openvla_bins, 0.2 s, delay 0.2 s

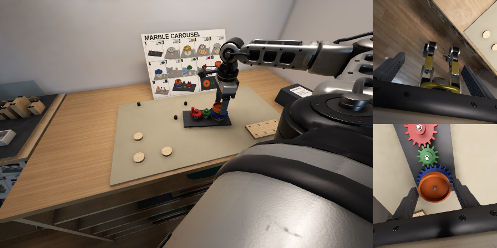R 139 -75 562, 1 70 71, -7 -71 70, 68. L -288 65 97, 0 70 72, 70 -51 50, 110. Base. Head -46 46. Camera 1229, 0 -70 -72

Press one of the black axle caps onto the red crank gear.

107 114 134 128 128 128 157 128 128 128 128 128 128 255 128 128 128 128 128
